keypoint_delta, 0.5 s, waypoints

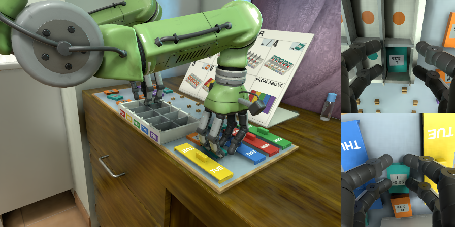R 124 276 471, 1 100 0, -86 0 -51, 12, tips 19 -14 146, 18 14 146, -18 17 148, -18 -17 148. L -66 253 720, 1 100 0, -60 1 80, 42, tips 19 29 147, 18 -29 147, -18 -28 147, -18 29 146. Base. Camera 309, 2 39 92, 100 -4 0

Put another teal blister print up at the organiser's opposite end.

R501502499502500505494500499t500500500i500501500m500492498r500506498 L501482500527499507469501493t500500500i500500500m500500500r500500500 B500500500
